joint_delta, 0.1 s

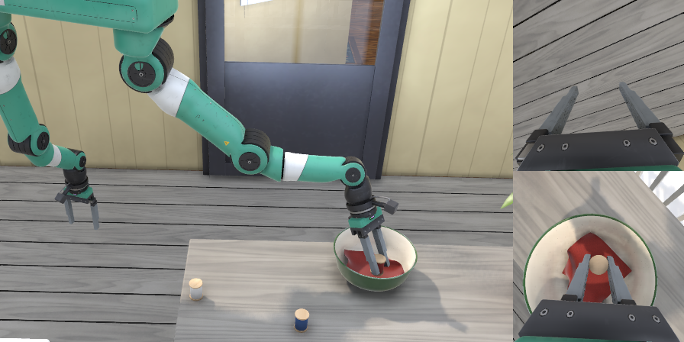R joints 76 41 47 160 68 46, 54 -749 657, -22 -42 -88, -88 47 0, 30. L joints 0 5 48 0 -53 0, 229 200 406, 0 0 -100, 0 100 0, 80. Torso joints 120. Base. Camera -1071 -772 1644, 80 24 -56, 30 -95 2

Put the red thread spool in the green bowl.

R501514423491440523470 B500500500
